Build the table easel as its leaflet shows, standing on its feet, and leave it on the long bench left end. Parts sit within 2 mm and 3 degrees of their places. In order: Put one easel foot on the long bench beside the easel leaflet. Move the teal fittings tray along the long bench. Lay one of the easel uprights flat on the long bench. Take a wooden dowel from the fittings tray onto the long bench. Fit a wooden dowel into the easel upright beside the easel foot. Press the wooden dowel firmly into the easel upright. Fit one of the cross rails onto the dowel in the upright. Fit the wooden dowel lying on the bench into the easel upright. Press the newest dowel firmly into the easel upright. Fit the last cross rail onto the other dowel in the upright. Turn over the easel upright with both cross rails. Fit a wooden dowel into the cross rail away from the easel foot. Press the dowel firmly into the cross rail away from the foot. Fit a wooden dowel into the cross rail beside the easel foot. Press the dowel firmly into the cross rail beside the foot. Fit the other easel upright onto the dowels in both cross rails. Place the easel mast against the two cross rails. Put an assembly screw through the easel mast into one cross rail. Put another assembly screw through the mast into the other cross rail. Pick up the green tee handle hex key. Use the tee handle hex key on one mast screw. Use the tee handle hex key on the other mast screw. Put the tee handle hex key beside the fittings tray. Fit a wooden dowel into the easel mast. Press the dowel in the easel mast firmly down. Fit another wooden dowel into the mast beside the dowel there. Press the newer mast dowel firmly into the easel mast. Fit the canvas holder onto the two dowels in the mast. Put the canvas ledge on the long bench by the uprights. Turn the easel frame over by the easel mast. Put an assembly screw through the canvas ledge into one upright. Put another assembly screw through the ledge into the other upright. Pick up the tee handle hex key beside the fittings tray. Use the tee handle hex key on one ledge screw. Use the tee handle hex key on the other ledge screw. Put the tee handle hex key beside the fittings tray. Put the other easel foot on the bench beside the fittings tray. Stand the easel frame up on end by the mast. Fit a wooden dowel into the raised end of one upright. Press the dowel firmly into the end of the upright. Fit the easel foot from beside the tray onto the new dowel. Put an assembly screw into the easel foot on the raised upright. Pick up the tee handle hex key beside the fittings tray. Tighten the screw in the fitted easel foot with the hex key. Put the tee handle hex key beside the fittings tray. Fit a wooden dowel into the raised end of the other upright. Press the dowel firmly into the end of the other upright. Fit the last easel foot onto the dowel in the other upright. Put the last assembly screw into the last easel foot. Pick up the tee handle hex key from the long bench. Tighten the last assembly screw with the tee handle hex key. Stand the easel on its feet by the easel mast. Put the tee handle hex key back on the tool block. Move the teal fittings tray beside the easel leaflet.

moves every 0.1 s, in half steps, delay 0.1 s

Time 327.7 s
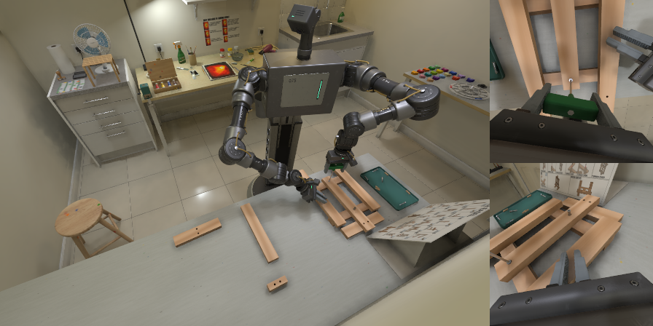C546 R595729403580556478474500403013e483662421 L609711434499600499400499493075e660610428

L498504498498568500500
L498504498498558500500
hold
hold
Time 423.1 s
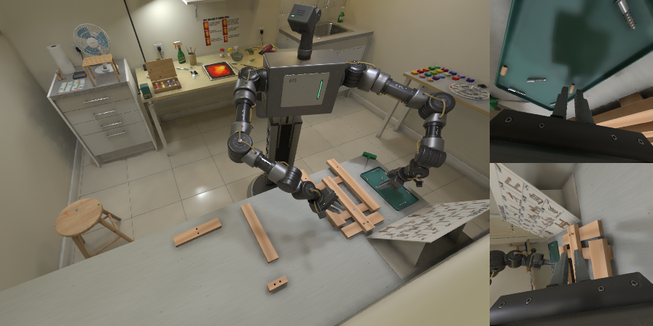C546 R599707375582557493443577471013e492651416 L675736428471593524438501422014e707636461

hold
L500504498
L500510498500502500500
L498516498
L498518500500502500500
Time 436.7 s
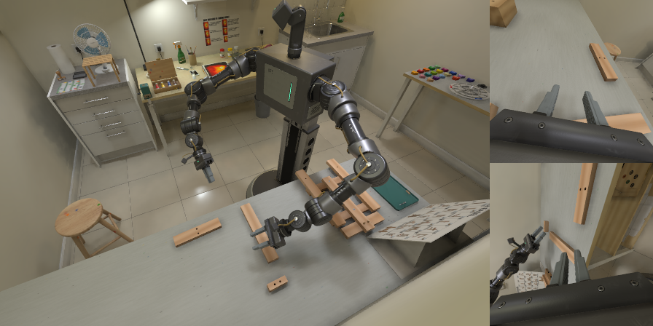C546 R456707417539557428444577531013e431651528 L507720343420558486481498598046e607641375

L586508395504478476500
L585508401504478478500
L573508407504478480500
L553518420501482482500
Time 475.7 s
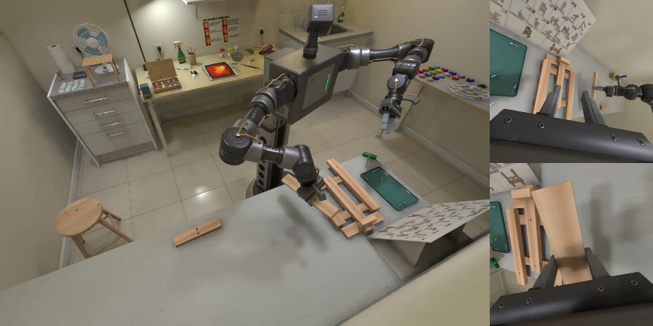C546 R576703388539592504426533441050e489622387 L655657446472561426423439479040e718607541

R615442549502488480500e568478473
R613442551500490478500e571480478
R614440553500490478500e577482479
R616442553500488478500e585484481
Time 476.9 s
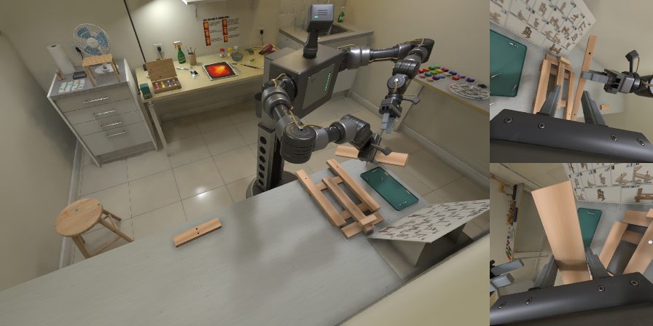C546 R644669420571568517462558428050e538613379 L656657445472561426423439479040e718607541

R580456539501492484500
R552474526500496490500
R524486512501498494500
hold
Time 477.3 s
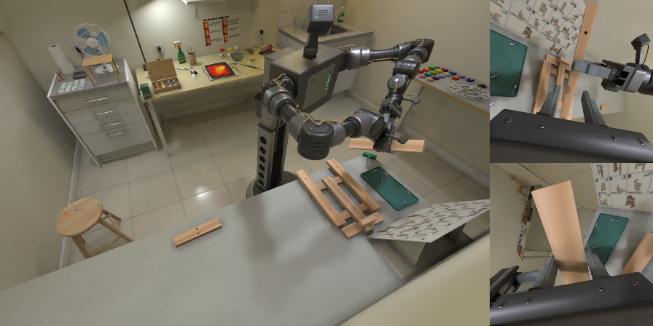C546 R659662427576561520471561426050e552612381 L656657445472561426423439479040e718607541

hold
hold
R500498500
hold
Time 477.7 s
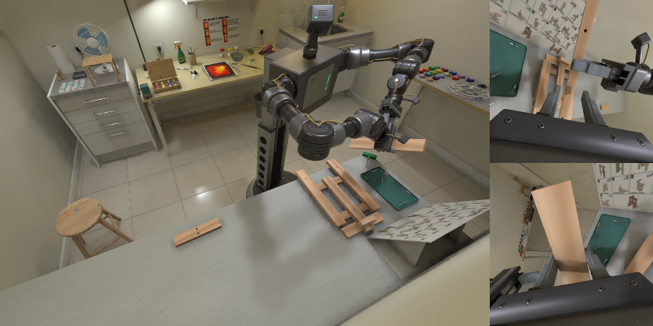C546 R659661427577561521471561427050e553612381 L656657445472561426423439479040e718607541

hold
L500500502
R498498502
hold
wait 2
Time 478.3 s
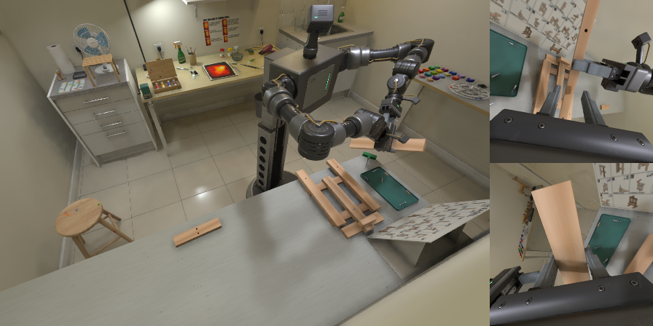C546 R659661427577561521471561427050e553612381 L656657446472561426423439479040e718607542

B500500496
B500500484
B500500466
R494498497 B500500450
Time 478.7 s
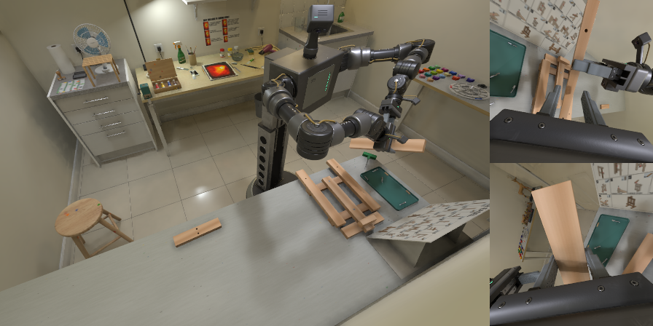C546 R658661426577561519470561427050e550612382 L654657444470561427423439480040e718607539

R493498495 L493500495 B500500440
B500500435
R496498499 B500500438
B500500444
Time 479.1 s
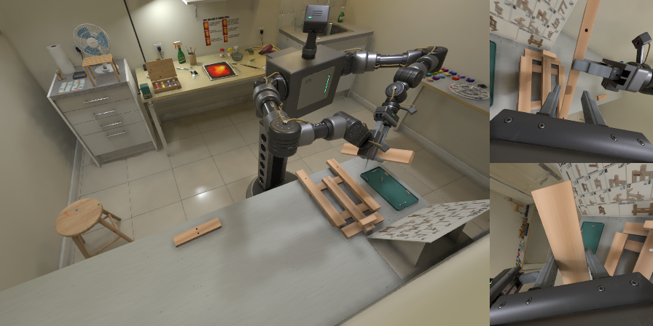C546 R638661411579561506458561433050e524612387 L638657430458562433421439494040e717607512

L503498505 B500500455
B500500472
R504500503
R506500503 L506500503
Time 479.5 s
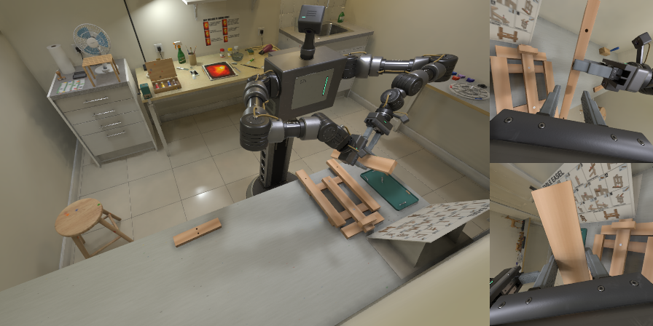C546 R620661402579561495449562440050e505612394 L623657421449562440420440505040e713607491

hold
hold
hold
hold
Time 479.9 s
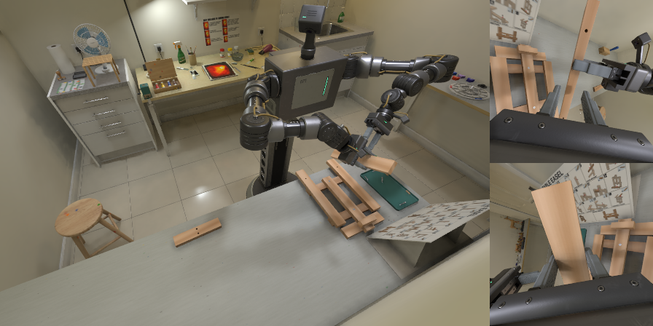C546 R622661403579561495449561440050e505612394 L624657421449561439421439505040e714607492

L495504495
L492510490
L485520481
L477526471
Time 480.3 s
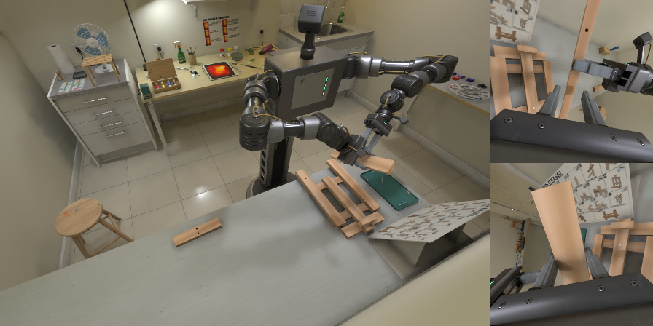C546 R621661403579561495449561440050e505612394 L623658420449562440421439505040e713608491

L471532468
L473530469498502500500
L482524478
L490516488
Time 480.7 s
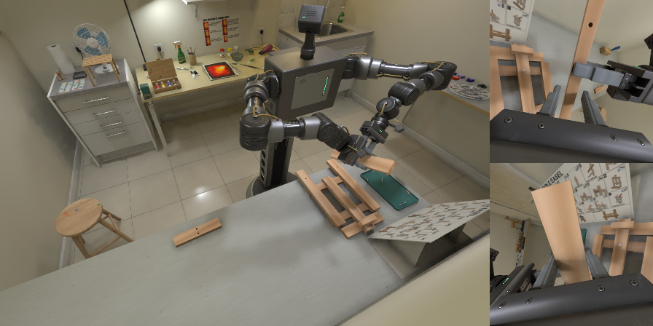C546 R621661402579561495449561440050e506612394 L618664414449561440421440506040e709614483

L497508495
hold
hold
hold
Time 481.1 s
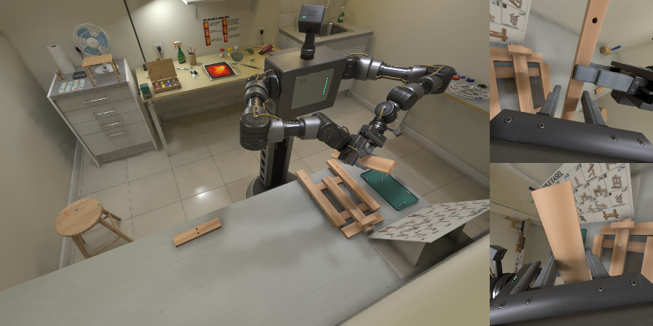C546 R621661403579561495449561440050e506612394 L617666413449561439421439506040e708615482

hold
L500498500
L498498500
hold
hold
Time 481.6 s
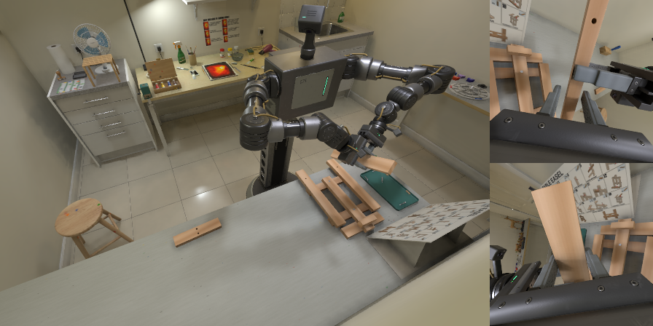C546 R621661403579561495449561440050e506612394 L617666412449561439421439506040e708615482

hold
hold
L500500500500500500460
hold
hold
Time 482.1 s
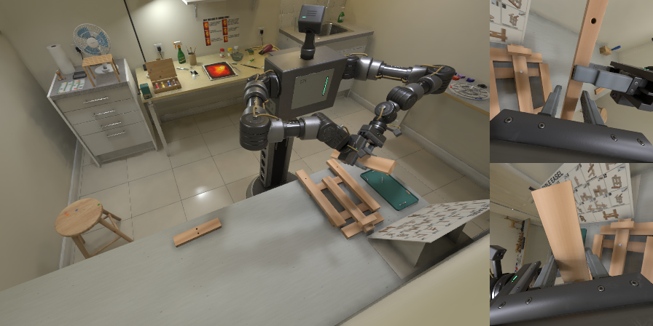C546 R621661403579561495449561440050e506612394 L617666412449561439421440506023e708615482

hold
hold
L502500502
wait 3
R498498500500500500522
hold
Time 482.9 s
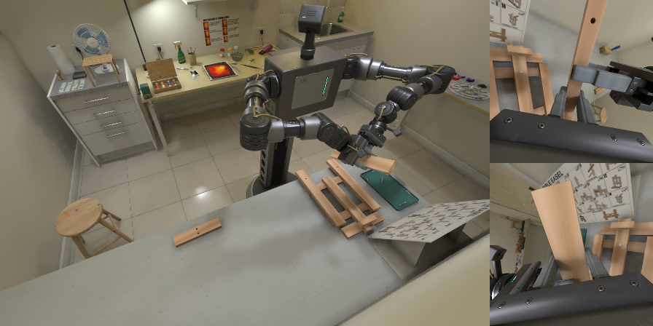C546 R622661403579561495449561440050e506612394 L617666412449561439421439506019e708615482

hold
hold
hold
hold
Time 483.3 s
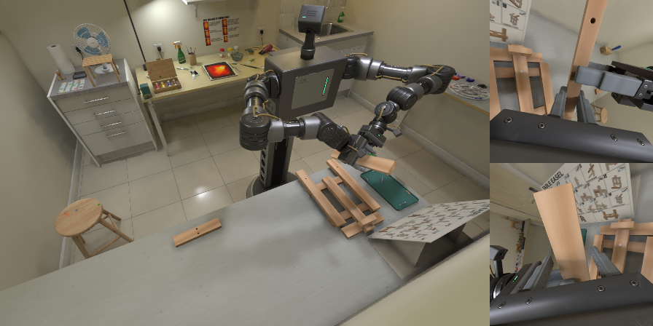C546 R621661403579561495449561440072e505612394 L617666412449561440420440506019e708615482

R496498501
R485490503 L500498500
R469478503 L511500508501506496500
R451466503500500502500 L527506521502514488500
R448480507503502509500 L552512538504528478500
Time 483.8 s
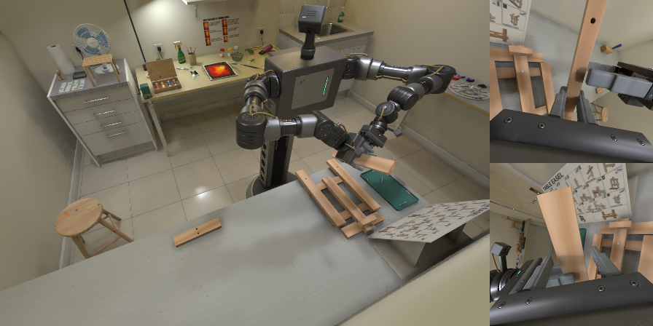C546 R616658403579561495449561440072e500610395 L619666414449563442419442509019e709614484

R461514511505504519500 L575522556506542468500e531468554
R488562512507508532500 L596526566509550463500
R512598514506510544500 L606528568509552459500
R520622516509512550500e629492495 L611530571510554457500
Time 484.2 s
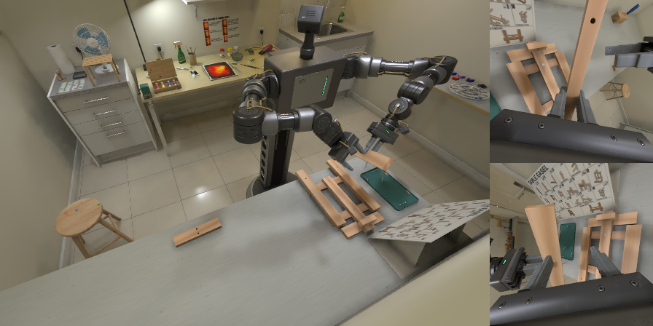C546 R612667405566575494435552445072e507606394 L636671426451578462414462533019e715608494

R519630518509512552500e642500503 L611530575510554457500
R513630517509512550500e642514511 L608530576510554457500
R511628516509512550500 L609528574510554457500
R511624516509512550500 L611526573510556457500
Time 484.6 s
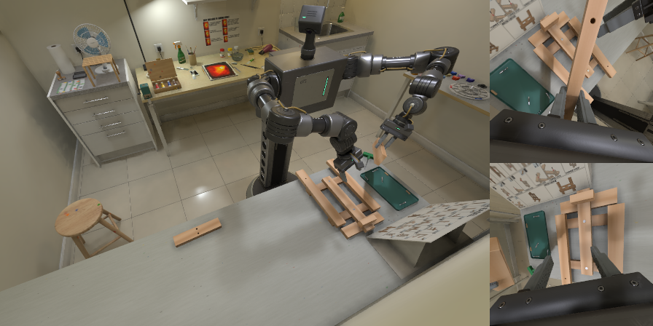C546 R615690408539592495418533452072e528607395 L655677439463591481422481559019e717603500

R514620515508512548500 L611526571510554457500
R514614513507510542500 L607526570510554457500e501472518
R510608510506508534500 L602524565507550459500e497472516
R505592507504506523500 L584516554506542465500e500482514
